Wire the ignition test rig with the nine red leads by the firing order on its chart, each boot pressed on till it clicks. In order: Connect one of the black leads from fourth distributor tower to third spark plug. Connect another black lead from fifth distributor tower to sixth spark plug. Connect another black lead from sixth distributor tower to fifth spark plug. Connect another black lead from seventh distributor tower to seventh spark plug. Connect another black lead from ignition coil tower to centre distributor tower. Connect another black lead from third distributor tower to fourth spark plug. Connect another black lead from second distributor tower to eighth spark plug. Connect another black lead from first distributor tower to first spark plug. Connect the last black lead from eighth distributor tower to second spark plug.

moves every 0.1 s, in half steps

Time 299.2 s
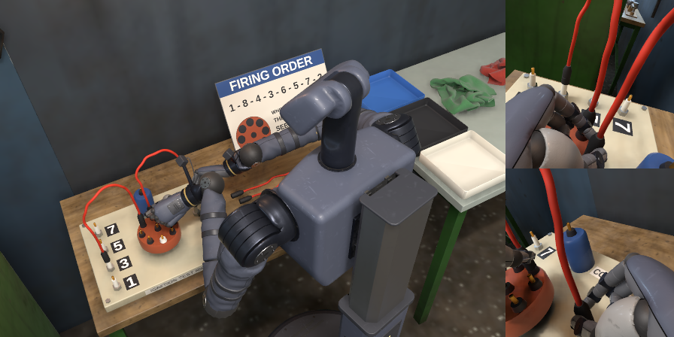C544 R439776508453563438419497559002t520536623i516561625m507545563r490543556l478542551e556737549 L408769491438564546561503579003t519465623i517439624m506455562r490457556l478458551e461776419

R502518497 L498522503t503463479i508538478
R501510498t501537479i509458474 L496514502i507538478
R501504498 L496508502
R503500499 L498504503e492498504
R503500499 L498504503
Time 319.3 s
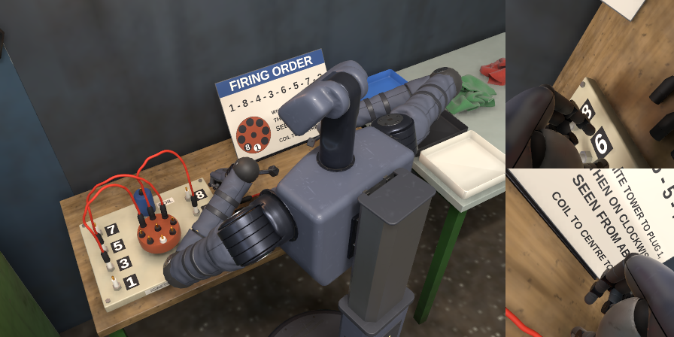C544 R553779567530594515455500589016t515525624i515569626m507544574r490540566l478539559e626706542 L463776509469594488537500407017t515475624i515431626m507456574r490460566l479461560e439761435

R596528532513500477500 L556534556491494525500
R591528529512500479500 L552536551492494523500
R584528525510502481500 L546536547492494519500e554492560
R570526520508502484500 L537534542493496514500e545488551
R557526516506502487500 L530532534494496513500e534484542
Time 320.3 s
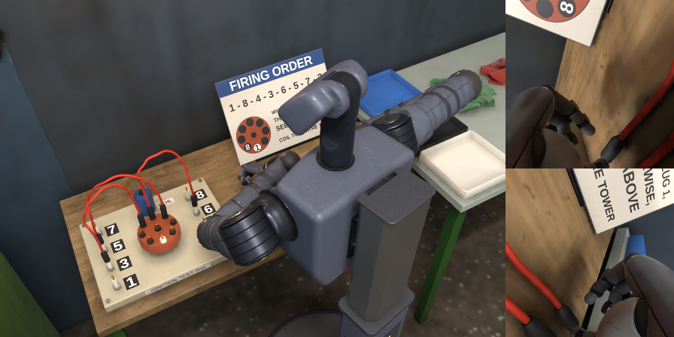C544 R583790577551582525456500590016t515525624i515569626m507544574r490540566l478539559e635703534 L478790526448582475544500410017t515475624i515431626m507456574r490460566l479461560e458758459

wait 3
R497500501
R496500499 L498500499
hold
hold
R500502500 L500502500
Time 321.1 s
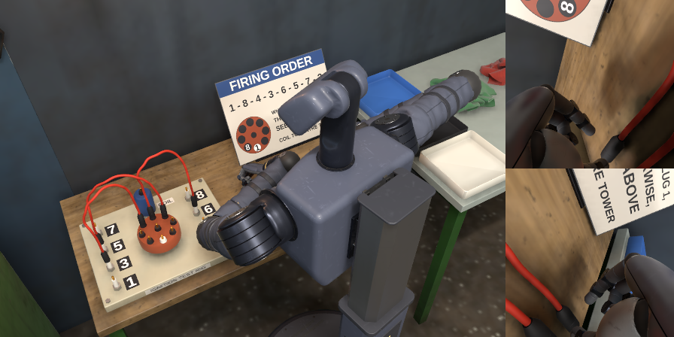C544 R583790577551582525456500590016t515525624i515569626m507544574r490540566l478539559e634703534 L478790526448582475543500410017t515475624i515431626m507456574r490460566l479461560e458758458

R501508503 L501508498
R499516504 L502516497e494496501
R499524504 L503524499e490490508
R501528506 L502528501e489488509
R501522503 L502522501e493490507
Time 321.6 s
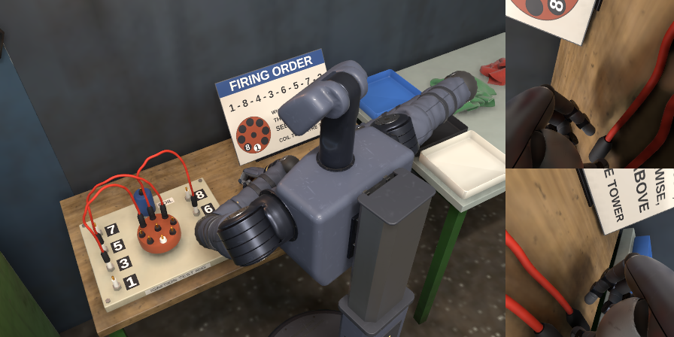C544 R583795578551582525456500590016t515525624i515569626m507544574r490540566l478539559e632705536 L478795526448582475543500410017t515475624i515431626m507456574r490460566l479461560e456757460

R503514499 L500514500e494492506
R501506498 L500506500e498494503
R500502500 Le499498502
Rt500499500
hold
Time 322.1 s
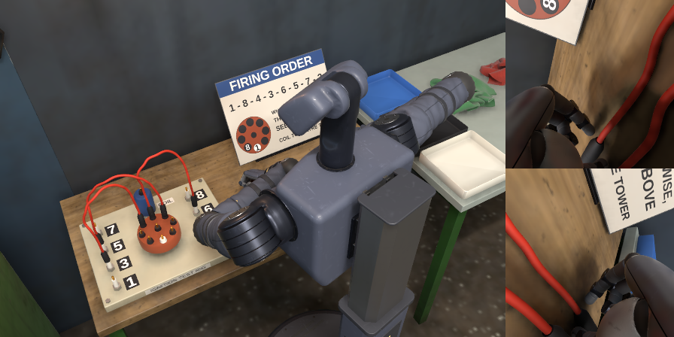C544 R583797578551582525456500590016t515525624i515569626m507544574r490540566l478539559e632706537 L478797526448582475544500410016t515475624i515431626m507456574r490460566l479461560e455755460

Rt500504500i500495500 Lt500496500i500505500
L501502498t500495500i500506500
R501500498i500494500 L502502497t500495500i500507500
R501500498500502500500t501504500i501493500 Lt501496500i501507499
Rt501504500i501493500 Lt500496500i501508499
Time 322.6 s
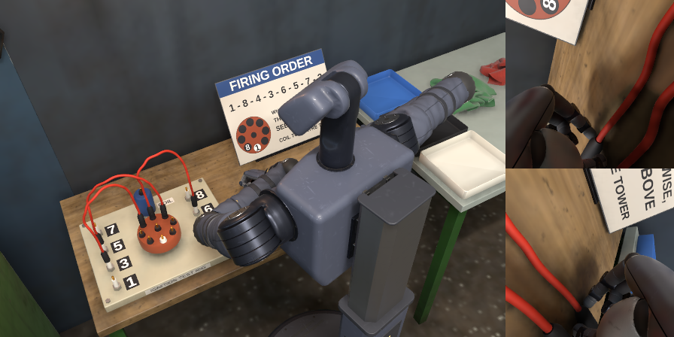C544 R583797578551582525457499590009t515529624i515563626m507544574r490540566l478539559e632706537 L479797526448582475544500410008t515470624i515437626m507456574r490460566l479461560e455755460

Rt500504500i501493499 Lt500496500i501507500
Rt500499500i501496499 Lt501493498i501508498
R500500500t501516495i503481493m500500499r500500499l501500499 L498500499t503476490i505524489m500500498r500500498l500500498
R498488499497500505500t504532485i507467483m500500497r500500497l501500497 L497488498502500494500t505462481i508537478m500500497r500500497
R491474499493498510500t505538481i508464479 L493470500505500489500t505460479i508537477m500500497r500500497l501500497
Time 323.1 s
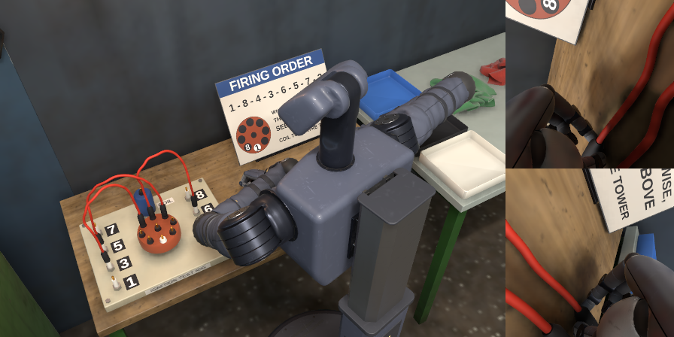C544 R583796578550583524457500590004t515532624i516558625m507544573r490540565l479539558e632705536 L479796526450583476543500410004t515467624i516441625m507456572r490460564l479461558e455755460

R477454499492498516500t504530487i506471485m500500497r500500497l501500497 L484444499507500486500t504468485i506530484m500500497r500500497
R463440497490498522500t503521492i504477490m500500497r500500497 L471424497509500482500t503476490i504523489m500500497r500500497l501499497
R447428496487498527500t503519494i504480492m500500497r500500497l500501498 L453412498512500479500t502481493i503518492m500500497r500500497
R436424496486498529500t503519493m500500497r500500497l500500498 L442408497511498476500i502519492m500500497r500500497l500500498e439472479
R428426493486498529500m500500497r500500497l500500498 L435408497511498476500t504477491i502524489m500500497r500499497l500500498
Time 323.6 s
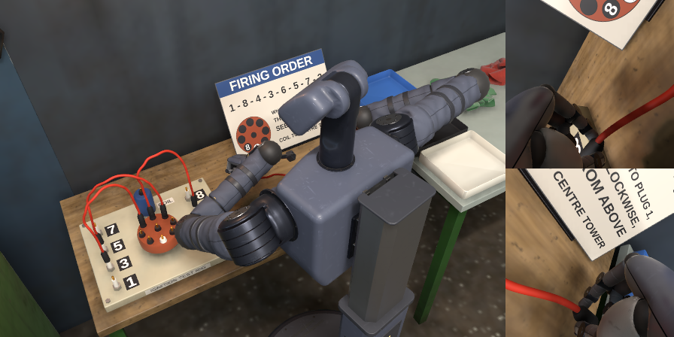C544 R571780577531594516455500589004t514533624i520559626m507544568r491540560l479540554e638699530 L470777525465592484544500410004t514467624i516440625m507456567r490460560l479460554e442751455

R424432488485498531500 L430410497510500478500t505472488i505528486m500500497l500500498
R417438484485498531500t506519494i499479491m500500497r499501498l500501498 L430416494510500478500t506468486i505531484m500500497r500499498l500499498
R414444481485498531500 L431420492510500478500t506465482i506535480m500499498
R409450478485498531500 L427428490510500478500t507461479i508538477m500499498r499499499l500499499
R408456475485498531500t506520493i504481492m500501498r500501499l500501499 L426438492511500476500t508460477i509539475r499499499l500499499
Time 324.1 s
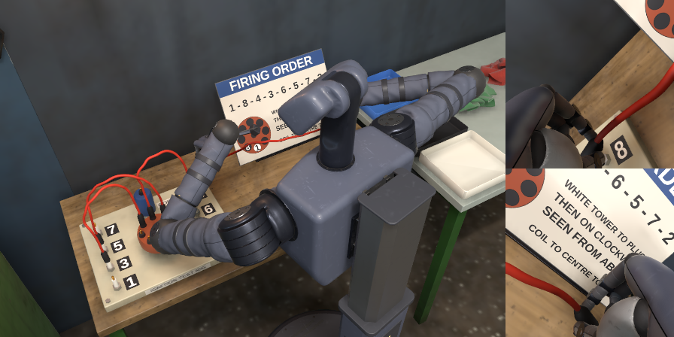C544 R547764571503600502454500589005t515532624i516558625m507544564r490541557l479540552e635699534 L451754524486599493544500410004t514466623i516441625m507455563r490458557l479459552e429745447

R406466469483498529500 L426448489513500477500
R406474464484498528500e460504538 L425456486512500479500t507463481i508537478r500499499e463484454
R409478459486500529500i501480492r500502499l500501500e458500537 L425462486509502479500t505470487i506531484m500500499r500499499l500499499
R411478453486500529500 L424468488509502479500t504478491i505524489m500499498r500499498
R412486451485500526500 L428472489512500479500t502482494i503519492m500499499r500499499
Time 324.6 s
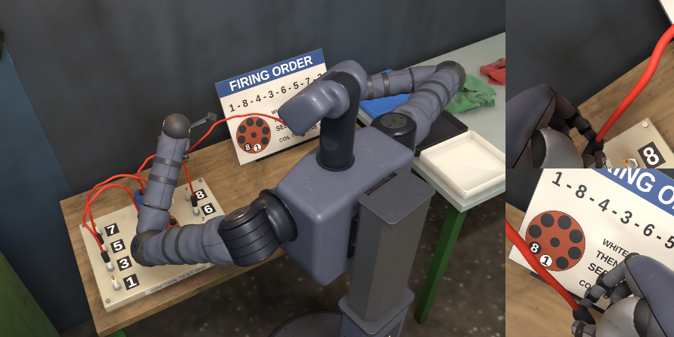C544 R521757560477596488453500588005t517532624i519559626m507545563r490543556l478542551e625701543 L432742521507600503543500410004t516467624i516440625m507455561r490457555l478458550e420741435

R414490453485500526500 L432476486512500479500
R412490449487500527500 L431482485509500479500t501479493i504521492m500501501
R412490441488502526500 L429488484509500479500r500500501
R414492438489504524500 L430494482512500479500l500501501
R414494438489504524500e424530531 L434498480510498481500
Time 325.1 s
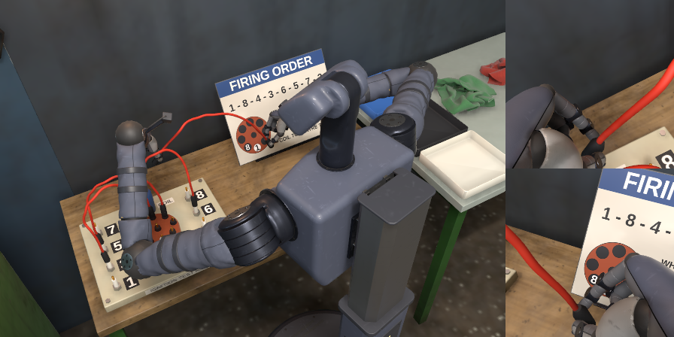C544 R496754545455586477454500589005t517532624i519559626m507545563r490543556l478542551e608707553 L413738518527596513543500410004t514467624i518441625m507455562r490457556l478458550e416741426

R414494438487504523500e417534527 L438502478510498481500
R417494438490506519500e406538522 L437502475510496481500i501521491l501500500
R420490433492510519500e398542516 L438504474509496479500
R423488428493512517500 L438508471508494481500
R425486424494514513500 L439512465509492482500
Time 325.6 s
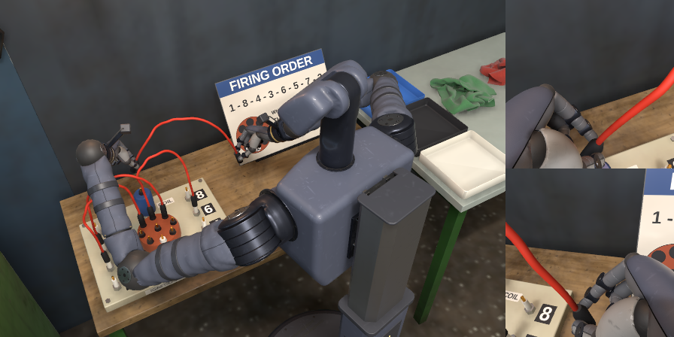C544 R473751527438574473460500592005t517532624i519559626m507545563r490543556l478542551e582718558 L397739511543587522546500411005t513467624i516441625m507455562r490457556l478458551e415741419

R427488423495516511500e367544486 L440518460512490482500
R430494418498516511500t504520492i500480491e365542473 L441522456512488482500
R433498417498516511500e367542458 L441526456509486482500
R430502418498516511500e371540445 L441530459509484482500
R426504420498516511500e377534435 L442536461512482482500
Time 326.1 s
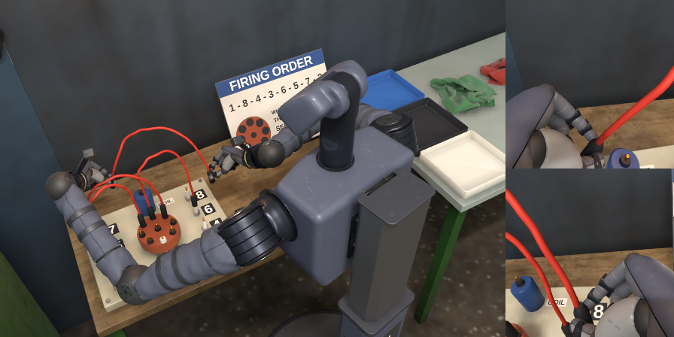C544 R453749505428566481475500597004t520533623i516559625m507545563r490543556l478542551e546729549 L381744500554576537556500417005t513468624i516441625m507455562r490457556l478458551e417744411

R421512424498514511500t500519493i504481492e390530427 L438544464514482483500
R417518430498512511500e406526425 L436554462514480483500t503479492
R418526446499508509500t499521493i504478491e427522433 L443562462513480484500
R427530461499506509500t499525490i503473487e453532437 L453566466513480487500
R443532477498504506500t501529487i504469484e478542447 L466562475508484491500t502477491i504524490
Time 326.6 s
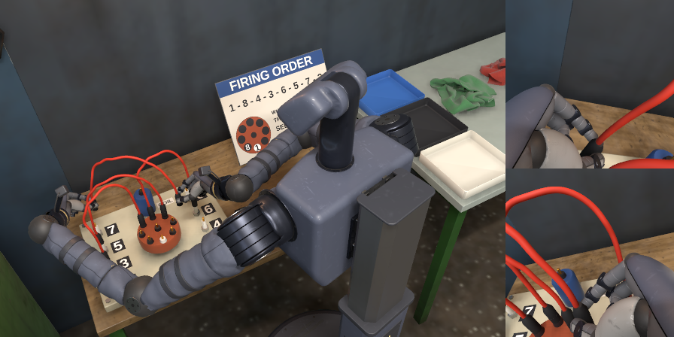C544 R431755489421559488485500599004t519533624i518559626m507545563r490543556l478542551e523737530 L365759491556561556570500429004t513467624i516441625m507455562r490457556l478458551e420749406

R461534486499502504500t502533484i505465481e489534462 L478552486506488494500t503472489i505528487
R477530495t503537481i507463478e499524476 L487540491504492498500t504468486i505531484m500500501
R489524498501500503500t503536482i508463479e506522484 L493532496501496498500t506476491i503524489r500500499
R496514499t501528488i506470485m500501499r500501499l500500499e506514492 L498516499t508480493i503520491
Rt500520492i504477490
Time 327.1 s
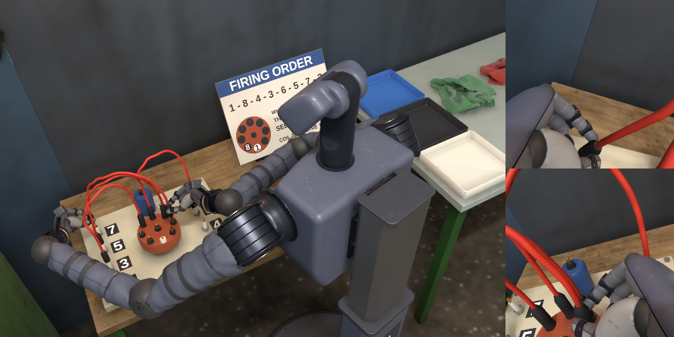C544 R424762487419557489486500599004t518533623i516559625m507545562r490543556l478542551e522744523 L361769489555557561574500433004t509467624i518442625m507455563r490457555l478458551e422752407

Rt500518494i504480492
Lt508480493i494518492
Ri500479491m500499501l501500501
Lt512483494i494519491
R503500499 L502498501
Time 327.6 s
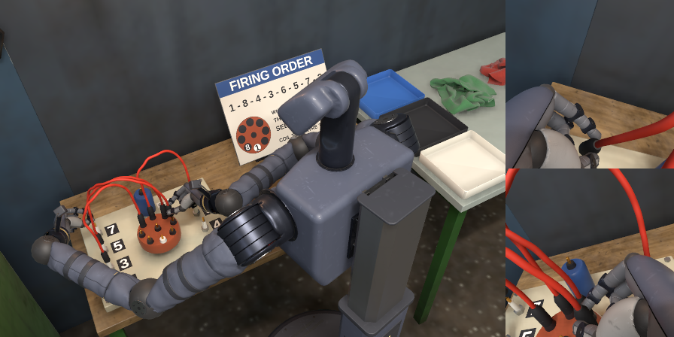C544 R424761487419557489486500599005t516532624i516559625m507545562r490544555l478542550e522744523 L361769489554558561574500433002t508465623i520441626m507455563r490457555l478458551e422752407

hold
R503500502 L502498501
hold
hold
hold
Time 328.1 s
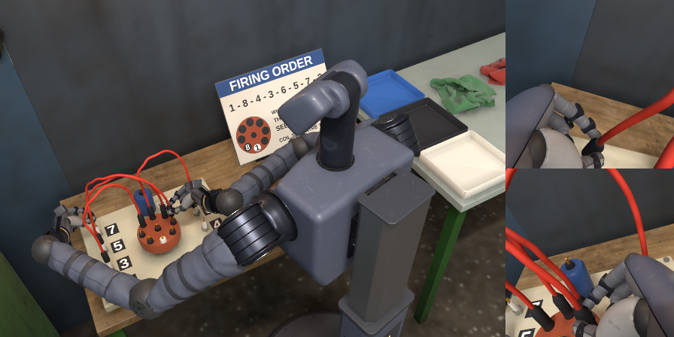C544 R425762487419557489486500599005t516532624i516559625m507545562r490544555l478542551e523744524 L361769489554558561574500433004t513467624i520441626m507455563r490457555l478458551e423752407

hold
R501502498499500502500 L500498500492500494500t508479493
R501504498 L497500501485500490500
R500506500499500502500 L498500499485500490500
R498508499e508518491 L499504497490500493500
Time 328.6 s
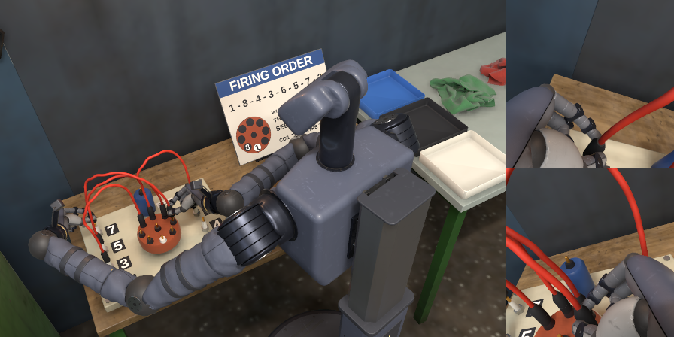C544 R425762487418556488486500599005t516532624i516559625m507545562r490544555l478542551e523745523 L361769489558559556574491434005t515468624i520442625m507455563r490457555l478458551e420749408

R499512497499500502500e512524486 L499508497
R502516497e511522488 L501514498
R503518499e507516493 L502518501
R501518498 L502520501
R501526496t502524490i504476489r499499501 L502524501498500499500t505475490i500522490
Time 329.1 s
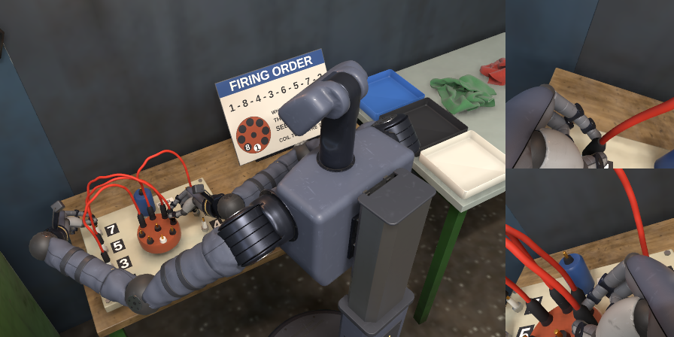C544 R425765486417555488486500599005t517532624i516559625m507545562r490544555l478542551e525750521 L361772489558559556574489434005t516468624i520442625m507455563r490457555l478458551e420749408

R499534494t502528488i505472487 L500532500t505471488i501526487
R498540496t502533485i505468483 L500538500t506467485i503530485
R495536497t504535482i505464479e512520486 L497532501t506465483i507533482
R499530494t504538480i507461476e514522483 L500522500t504464480i508535479
Rt503539478i508459473e510520485 L502520497t503461477i508537476
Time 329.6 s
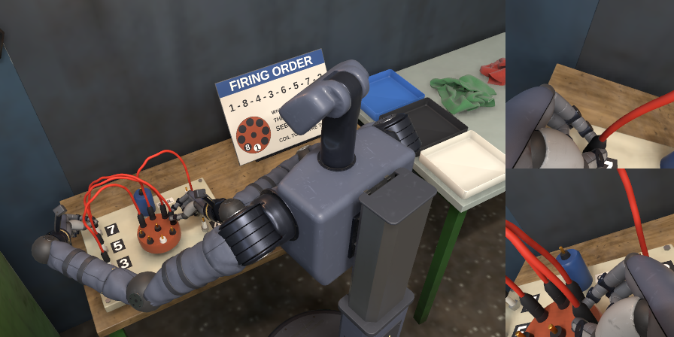C544 R425769486417554489486499599003t519534623i517560626m507545563r489543556l478542551e527753519 L361776489558559556574490434000t518464623i516444624m507455563r490457555l478458551e421749410

R496520495i508458473 L499514497
R496512495t502538479 L499506497t503462478
R497506498 L501498498
R497502498 L499496497
R498502499 L499496497t506463479i508539475
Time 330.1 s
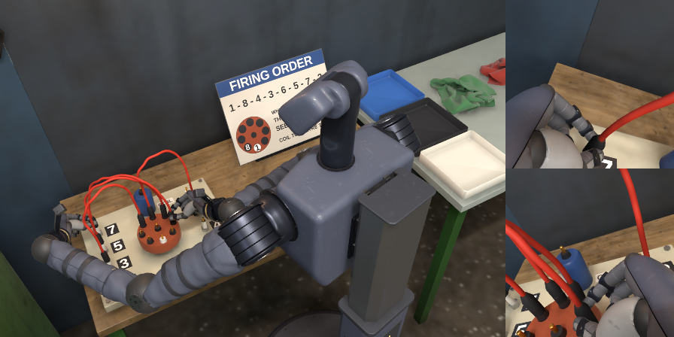C544 R425769486417555489486500599003t517535623i516561625m507545563r489543556l478542551e527754518 L361776489558560555574488434000t515462623i517443625m507455563r490457555l478458551e421750409

hold
hold
Rt503529487i506466483 L499496497t505471486i506532482
R503502499t501511496i502487496 L498494496t502489497i502512496
R513494502t500499500i500501500 L492488487t501500500i500500499
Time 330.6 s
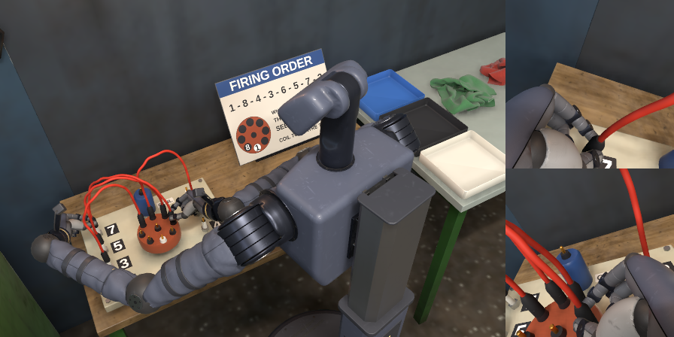C544 R425768486418556488486500599004t517534623i516561625m507545563r489543556l478542551e528754518 L361775489559560555574488434001t513464623i517442625m507455563r490457555l478458551e421750409

R529488507501500498500t500499500i500502500 L486478474499502502500t501501500i500499500
R553482518502498494500t500498500i500503500e530496534 L488466453498504506500t501502499i500499499
R569480529502498489500t500496500i500505500m500500501e541492546 L500462438497508508500t500505500i499497500r500500501
R578486542503496485500t499493501i499506500m500499505r500500503l500500503e551490553 L513466422495514511500t500510500i499492500m500499504r500501502l500501501
R582494550503494481500t499494501m500498507r500499504l501498505e559488556 L524470410494518516500t501508501i499493500m499500505r500502506l500502505
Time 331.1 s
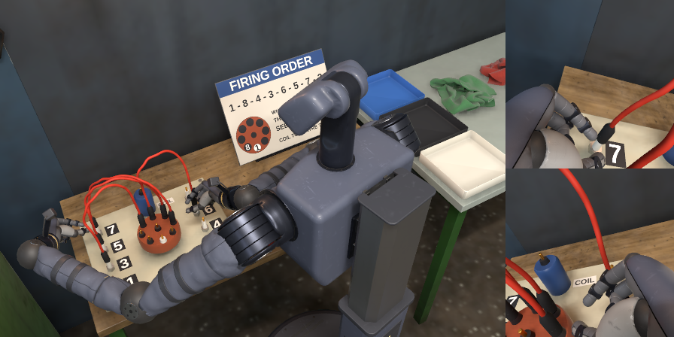C544 R439765492422562488484500599011t517529623i516566625m507544564r489543557l478542552e537753528 L360768475558564550571491430009t514470623i516436625m507455564r490457556l478459551e419747400

R582504554504494476500t499496501m500499507r501496505l501497504e563484556 L539476406494520520500m499501508r500503505l500501504
R579510555505494474500m499500506r501498505l501498504e563478554 L554482408493522522500t501502501m500501504r500501506l501501506
R579512557506494473500t499499500m499500502r500501504l500499504e562474551 L566488414496522521500m500500502r500500504
R578514559505494470500m500500502r500501503l500500503e563470546 L575492423496522521500m500500502r500499503l501501503
R578516559508494467500m500500502r500500502e562466544 L585502444491524521500r500500502
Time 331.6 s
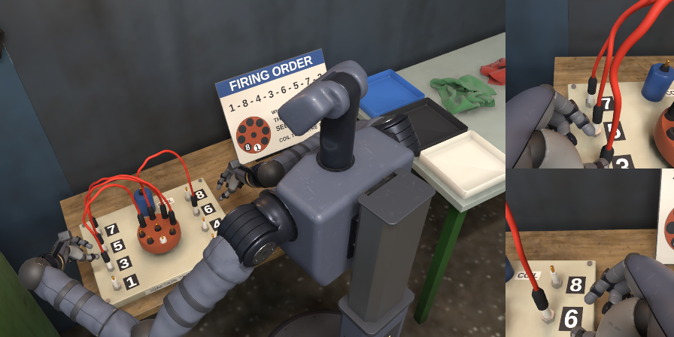C544 R462768508440579487478500598016t515525624i515569625m506543572r490541564l478539559e554747542 L375764451551578535557500418016t515475624i515432625m506456571r490459564l479461558e429749376

R580516560509494465500e562462541 L595508469488528521500m500500502l500500501
R583516560507494464500m500501501r500499501e562464536 L606508496488528521500m500500502
R585516556509494465500e561464531 L612504512491528521500
R583516555510494463500e559462527 L608502521491528521500
R581516556510494463500e558462521 L601502529491528521500m500500501
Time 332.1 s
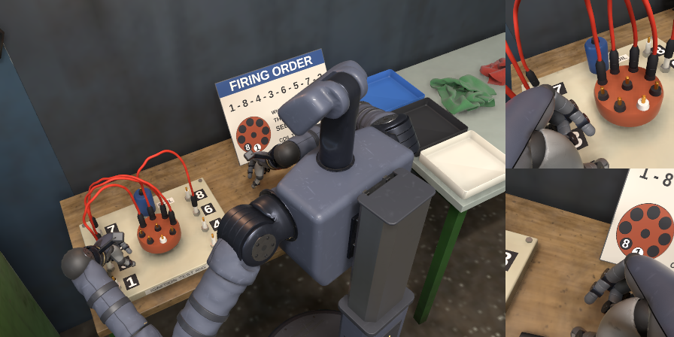C544 R485773524470595492473500596016t515525624i515569625m506544574r490540566l478539559e571737551 L403765448540590515535500406016t515475624i515432625m506456573r490459566l479461559e441752365

R581516556510496463500e554464517 L599504542493526522500
R581516556512496464500e552466513 L597504552493524524500e503510509
R578516559510498466500e549468509 L588498563495522526500
R578518564512500464500e546470507 L577494575497520527500
R574518566510502463500e538472504 L563496585497514529500
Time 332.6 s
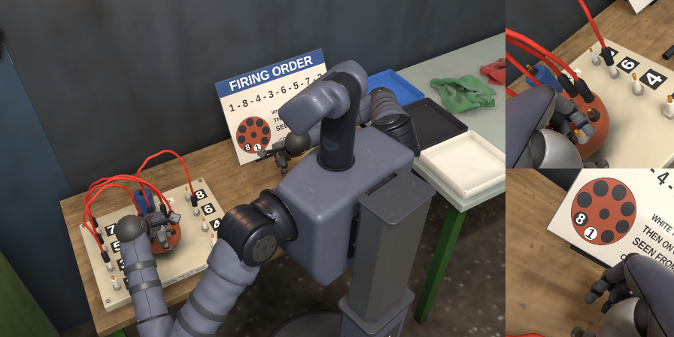C544 R509778540503600501470499595016t515525624i515569625m506544574r490540566l478539559e586728554 L427766463519598502513500401016t515475624i515432625m506456574r490459566l479461559e438754370

R572518565510502463500e538474501 L555504594496508531500e461518587
R578514556510500466500e542476499 L557510595498502532500e478534605
R585512549511500469500e547478495 L562514591498496535500e498542616
R593512540510498471500e556476492 L567520587497490534500
R598512534508496474500 L569526584497486534500
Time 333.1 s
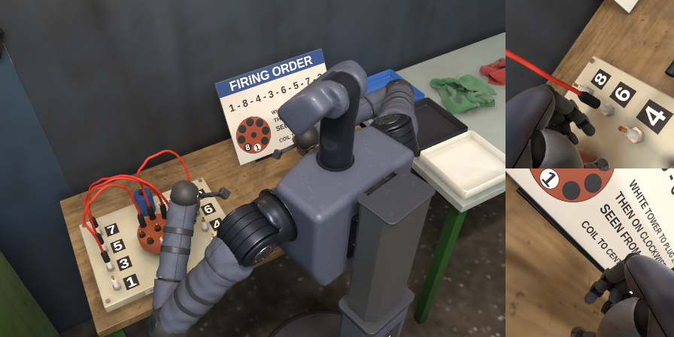C544 R532782555533594511470500595016t515525624i515569625m506544574r490540566l478539559e599721554 L442769488488599498513499401016t515475624i515432625m506456574r490459566l479461559e434762398

R600510530508492477500 L570534575495482533500
R602508527508490477500 L574538566495480533500
R604510521509490479500 L578540559493480532500
R604516516508490481500 L579542555492480531500
R597518516508490481500 L574544551491482528500
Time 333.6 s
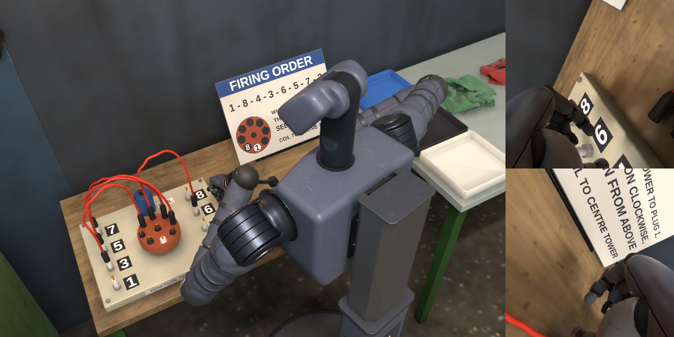C544 R561784562550584521462500592016t515525624i515569625m506544574r490540566l478539559e620713545 L461779505461591487531499405016t515475624i515432625m506456574r490459566l479461559e450770427

R584518515507490483500 L566546546493482524500
R567518511506492487500 L552542537494484520500
R552518508506494492500 L542536528496488514500
R536520504503496495500 L527528518497494508500
R519518503 L516524508497496505500
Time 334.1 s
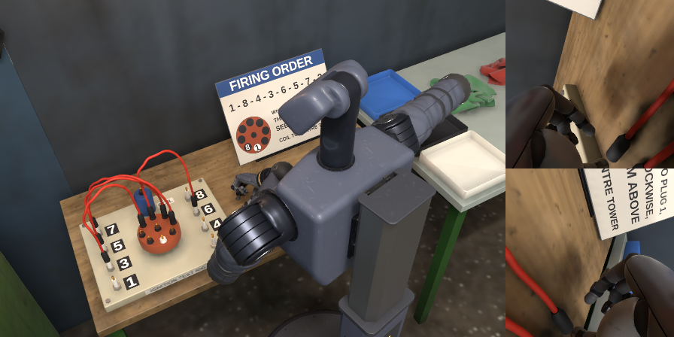C544 R578789566557577529455500590016t515525624i515569625m506544574r490540566l478539559e630708538 L474789514449582476543500410016t515475624i515432625m506456574r490459566l479461559e464771441

R509512501499500497500 L507514504
R503504499
R501500498500500500500
hold
hold
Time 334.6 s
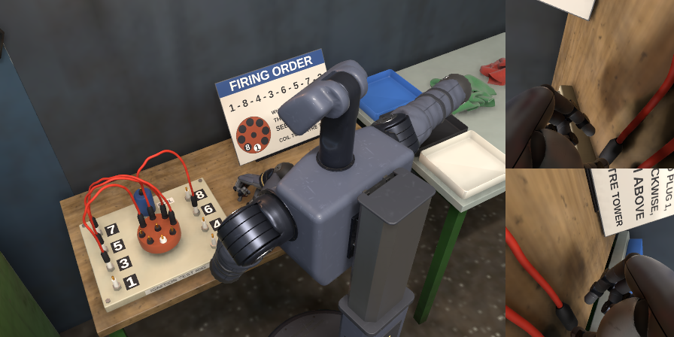C544 R580791566558577529455500590016t515525624i515569625m506544574r490540566l478539559e630708538 L475791515448582475544500410016t515475624i515432625m506456574r490459566l479461559e466771441

hold
R497500501 L498502499
R494500501
hold
hold
hold
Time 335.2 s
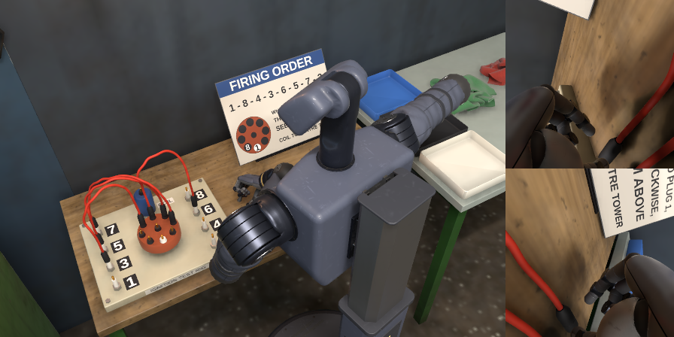C544 R579791566558577529455500590016t515525624i515569625m506544574r490540566l478539559e630709538 L474791515448582475544500410016t515475624i515432625m506456574r490459566l479461559e466771441

R500506500 L499508497
R500512500500502500500 L501516496
R501520498 L501520498
R499524497 L502522501
R501522498 L500518500e497500498
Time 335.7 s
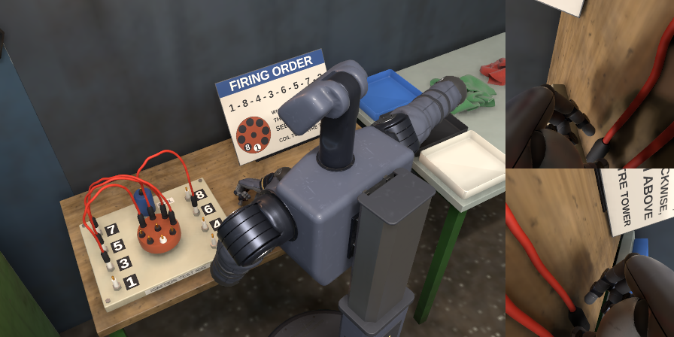C544 R579796566558577528456500590016t515525624i515569625m506544574r490540566l478539559e628711539 L475796514448582475544500410016t515475624i515432625m506456574r490459566l479461559e466772440

R502514501 L500512500
L500506500
hold
hold
Lt500501500
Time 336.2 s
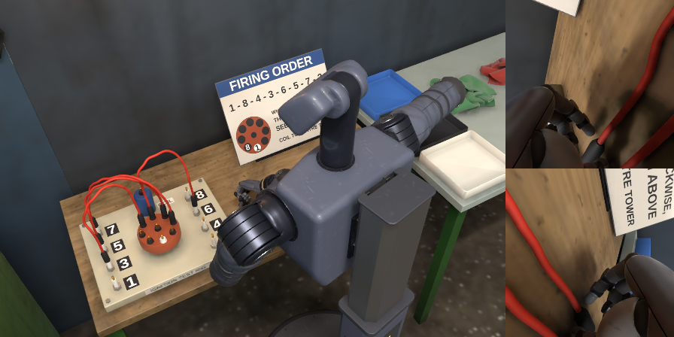C544 R579797566558577528456500590016t515525624i515569625m506544574r490540566l478539559e627712539 L475797514448582475544500410016t515475624i515432625m506456574r490459566l479461559e466772439

hold
R501500498
hold
hold
hold
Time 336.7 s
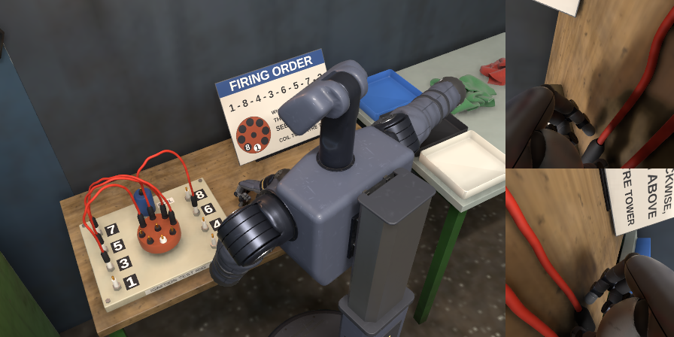C544 R580797566558577528456500590016t515525624i515569625m506544574r490540566l478539559e628712539 L475797514448582475544500410016t515475624i515432625m506456574r490459566l479461559e466772439

hold
Rt500504500i500495500 Lt501495500i500504500
R501500498 Lt500495500
Rt500504500i500495500 Lt500495500
Rt500504500i500494500 Lt500496500i500504500
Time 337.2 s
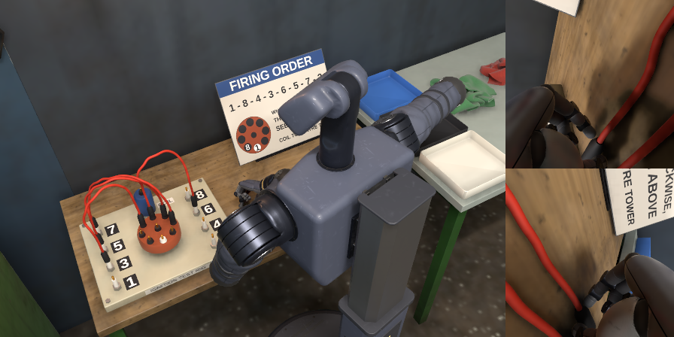C544 R580797565558577528456500590009t515529624i515564626m506544574r490540566l478539559e628712539 L475797514448582475544500410010t515471624i515435625m506456574r490459566l479461559e466772439

Ri500494500 Lt500496500i500504500
Rt500503500i501494500 Lt500496500i500504500
Rt501508498i502490497 Lt500495500i500505500
R502498501t503525490i505475488m500500497r500501498l500500498 L500498500t501491497i501509497
R499488502498500506500t505539480i508462477r500500497l501500497 L498486499503498495500t503475489i504525489m500500497r500500498l500500498
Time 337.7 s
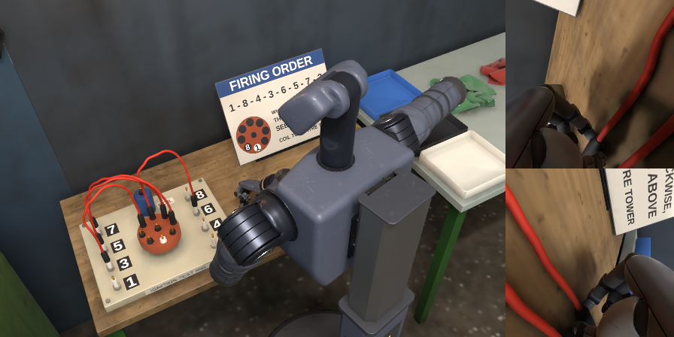C544 R580797566557577528456500590004t515532624i516559625m506544572r490540565l478539558e628711539 L475797514449582475544500410004t515467624i516439625m506456574r490459566l479461559e466772440

R495472504495500511500t506542477i509461475m500500497r500500497 L494468498506498487500t504469486i506530485r500500497
R482454512492498516500t506542477i509460475m500500497r500500497l501501497 L487442494509500482500t503478491i498523490m500500497l501500497
R468440519490496522500m500500497r500500497 L477420492513498477500t508485495i493518492m500500497r500500497
R450432525487494527500i509459474m500500497r500500497l500500498 L469408489514498471500t511484495m500500497r500500497l501499498
R433430525485492531500t505540478m500500497r500500497l500500498 L465406484515498467500t511484494i496520491m500500497l500500498e475492498
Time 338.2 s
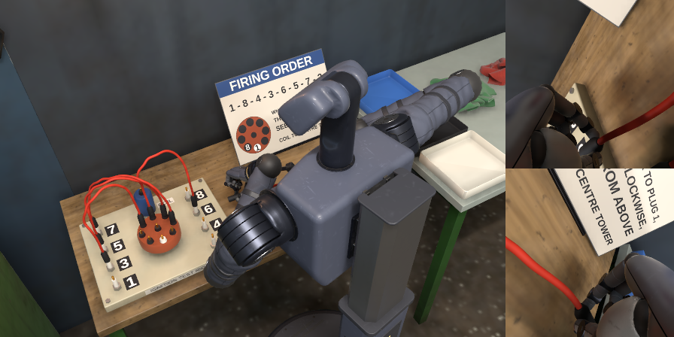C544 R570783570540589521453500588003t515534623i516559625m507544568r490540560l479540554e634703534 L470778513468593484545500411003t513466624i517440625m506456569r490459561l479460555e462772438

R422434520482492531500 L463416480518498466500t511479492m500500497r500500497l500500498e476496493
R418442511482492531500t506540478m500500497r500501498l500501498 L459432478518498466500t508473488i504524489m500500497l500500498e479500484
R414450496482490531500 L460452473518500466500t504469486i505527487m500500497r499499497l500499498e467498471
R408456482482490531500m500500497r499501498 L462468470518500466500t502466483i506531484m500500497l500499498e451494455
R409460471482490531500 L463482466517500468500t501467484i506530484e453498437
